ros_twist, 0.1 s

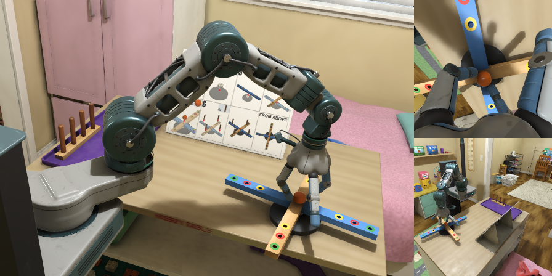R 407 -486 85, 0 1 -100, 39 -92 -1, 38, tips 0 -29 158, 123 0 138, 0 28 157, -124 0 138. Base. Camera -529 -485 773, 82 24 -51, 32 -95 7

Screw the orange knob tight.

twist: {linear: {x: 0.006, y: 0.000, z: 0.000}, angular: {x: -0.01, y: -0.01, z: 1.18}}
gripper: {position: 0.038}
thumb: {thumb_x: 0.000, thumb_y: 0.000, thumb_z: 0.000}
index: {index_x: 0.000, index_y: 0.000, index_z: 0.000}
middle: {middle_x: 0.000, middle_y: 0.000, middle_z: 0.000}
ring: {ring_x: 0.000, ring_y: 0.000, ring_z: 0.000}
cmd_vel: {linear: {x: 0.000, y: 0.000}, angular: {z: 0.00}}
